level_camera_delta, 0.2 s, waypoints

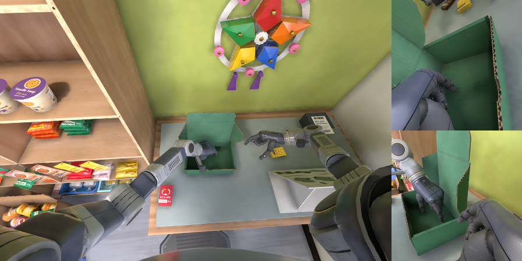R 268 713 354, -54 77 -34, -69 -18 70, 50, tips 15 3 125, 15 91 125, 6 43 74, -10 40 66, -21 39 60. L 59 824 362, 0 100 1, -87 1 -50, 52, tips 14 -1 124, 15 -93 125, 7 -43 74, -10 -40 66, -21 -39 60. Base. Head -6 57. Camera 1689, 0 84 54, 100 0 0

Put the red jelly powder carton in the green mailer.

R501501501500500500501i500501500m500500500r500500500l500500501 L497518491498500500484t505482500i500515501m500500500r500500499l500500500 B500500500
